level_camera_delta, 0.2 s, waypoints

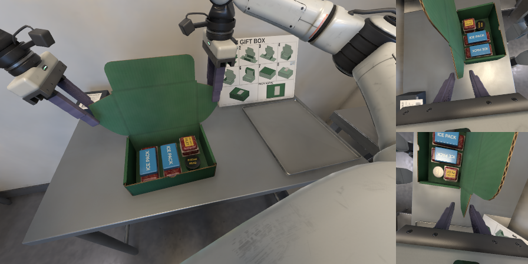R 49 284 439, -1 100 5, -25 -5 97, 44. L -306 302 348, 33 93 13, 25 5 -97, 44. Base. Head -27 47. Camera 492, 0 73 68, 100 0 0

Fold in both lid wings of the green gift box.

R502500493500500500462 L502500493500500500460 B500500500
